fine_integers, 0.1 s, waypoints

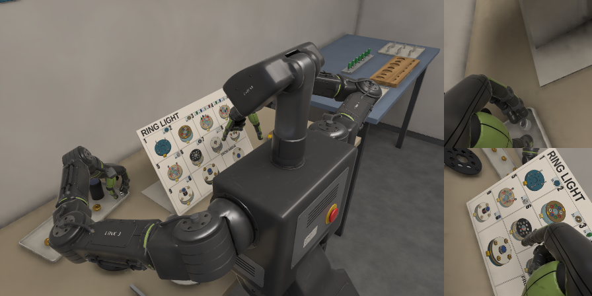R 328 -230 1040, 0 2 -100, 71 71 1, 72, tips 15 -12 123, 15 105 124, 7 44 75, -10 40 66, -21 39 60. L 596 91 866, 0 0 -100, -27 96 0, 21, tips 15 -29 124, 24 -65 126, 6 -65 125, -10 -40 66, -21 -39 60. Base. Camera -260 485 1614, 57 -60 -55, -74 -68 -2
32819,-23041,104007,-11987,-28942,-228,7152,1529,-1195,12300,1488,10539,12359,656,4375,7487,-1029,3986,6649,-2133,3873,5951,59610,9052,86550,-4300,31088,52,2116,1515,-2877,12446,2384,-6495,12582,626,-6490,12530,-1017,-3984,6582,-2135,-3923,5978,0,0,0

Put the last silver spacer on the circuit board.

32825,-23088,103938,-12130,-28938,-165,7167,1583,-1212,12294,1474,10567,12421,659,4375,7476,-1035,3994,6651,-2094,3871,5931,59621,9335,86550,-4304,31098,61,2133,1513,-2886,12446,2384,-6509,12586,625,-6551,12489,-1022,-3975,6581,-2106,-3926,5980,-2,38,-4
